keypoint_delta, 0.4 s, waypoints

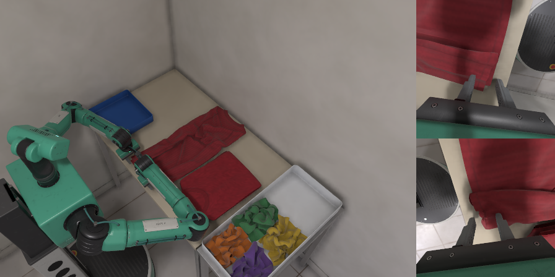R -272 1509 882, 10 99 8, 76 -12 64, 42. L -402 1511 1039, 9 99 8, -76 12 -64, 42. Base. Camera 1543, 0 79 61, 100 0 0

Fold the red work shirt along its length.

R502509501500501500500500500 L501510500 B500500500
